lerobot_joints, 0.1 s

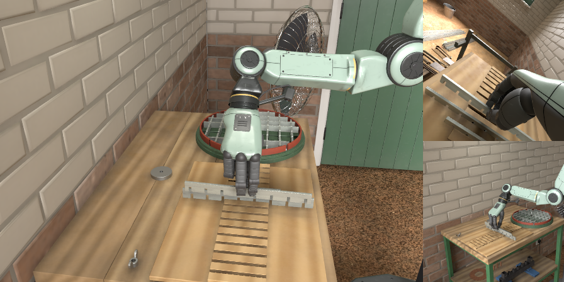R joints 8 16 79 36 -87 -79, 588 52 59, 1 0 -100, 32 95 0, 0, tips 20 48 148, 30 67 149, 8 67 149, -13 51 67. Torso joints 823. Base. Camera 776 733 514, -14 -88 -44, -99 16 -1
{"j1.pos": 8.1, "j2.pos": 15.9, "j3.pos": 79.1, "j4.pos": 36.2, "j5.pos": -87.4, "j6.pos": -78.9, "grip.pos": 0, "thumb_x.pos": 19.7, "thumb_y.pos": 48.4, "thumb_z.pos": 147.6, "index_x.pos": 30.4, "index_y.pos": 67.1, "index_z.pos": 149.3, "middle_x.pos": 7.9, "middle_y.pos": 66.8, "middle_z.pos": 149.1, "ring_x.pos": -13.4, "ring_y.pos": 50.7, "ring_z.pos": 67.4, "t1.pos": 823.2, "forward.pos": 0.0, "left.pos": 0.0, "turn_left.pos": 0.0}

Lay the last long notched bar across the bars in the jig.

{"j1.pos": 10.9, "j2.pos": 15.9, "j3.pos": 81.4, "j4.pos": 37.0, "j5.pos": -90.9, "j6.pos": -79.6, "grip.pos": 0, "thumb_x.pos": 21.7, "thumb_y.pos": 67.3, "thumb_z.pos": 139.6, "index_x.pos": 28.2, "index_y.pos": 58.2, "index_z.pos": 145.5, "middle_x.pos": 7.1, "middle_y.pos": 56.8, "middle_z.pos": 144.3, "ring_x.pos": -13.4, "ring_y.pos": 50.7, "ring_z.pos": 67.3, "t1.pos": 823.3, "forward.pos": 0.0, "left.pos": 0.0, "turn_left.pos": 0.0}
